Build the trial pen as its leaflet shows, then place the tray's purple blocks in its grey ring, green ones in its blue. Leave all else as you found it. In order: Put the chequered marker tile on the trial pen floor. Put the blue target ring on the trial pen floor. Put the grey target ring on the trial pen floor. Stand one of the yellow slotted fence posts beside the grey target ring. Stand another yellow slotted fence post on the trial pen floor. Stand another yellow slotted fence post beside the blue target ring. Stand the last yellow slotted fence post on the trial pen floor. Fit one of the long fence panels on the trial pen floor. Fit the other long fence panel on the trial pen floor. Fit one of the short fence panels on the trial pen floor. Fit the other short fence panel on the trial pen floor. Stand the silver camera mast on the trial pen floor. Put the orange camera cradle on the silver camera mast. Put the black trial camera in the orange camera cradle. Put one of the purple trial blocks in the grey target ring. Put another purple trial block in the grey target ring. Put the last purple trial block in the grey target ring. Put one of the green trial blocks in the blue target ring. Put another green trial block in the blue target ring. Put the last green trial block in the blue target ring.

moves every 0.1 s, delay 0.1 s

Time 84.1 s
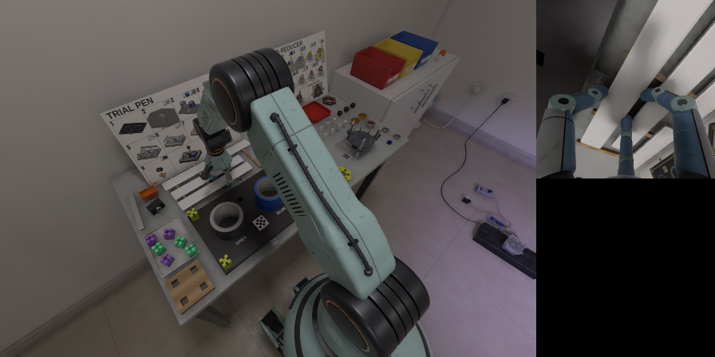C553 R456668378500600500437500577050t500464647i526517645m474517645e493546327

R512461487
R519460480i499492499m502491498
R525467474499500499500
R530478469498500499500
R531486467498500499500
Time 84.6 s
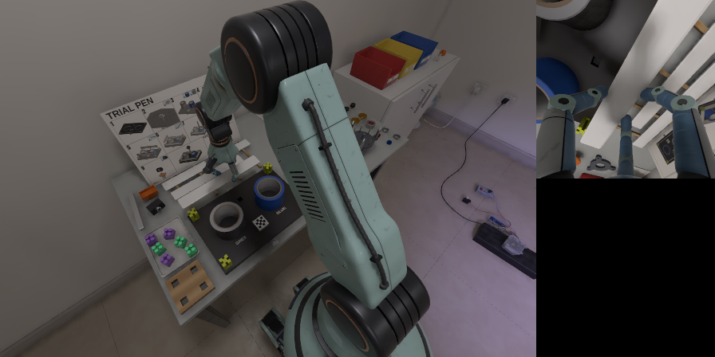C553 R467650366500600500437500577050t500463647i527516646m474516645e503528315

R530488468
R526493473499500498500
R519503480
R510511489
R504514495
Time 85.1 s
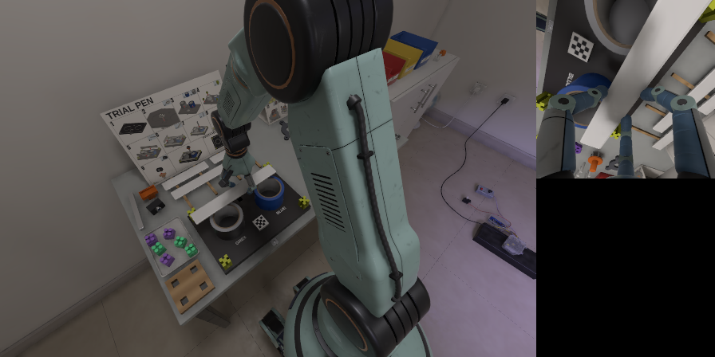C553 R479649353502600499437502577050t500463647i527516646m474516645e509521307

R501511499499500500500
R501506500
hold
Rm501492499
hold
hold
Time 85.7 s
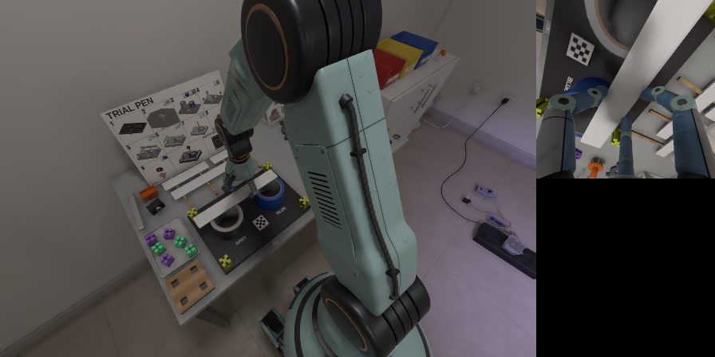C553 R480652353502600498437503577050t500463647i527516646m474516646e508522309

Rt500506498i499496499m501496499
Rt500499500i500500501m501500500
Rt500498500i502501500m498501500
Rt500497500i504502500m496502500
Rt500495500i508504500m491504500
Rt500495499i509504500m491504500
Rt500499500i506503501m494503501
hold
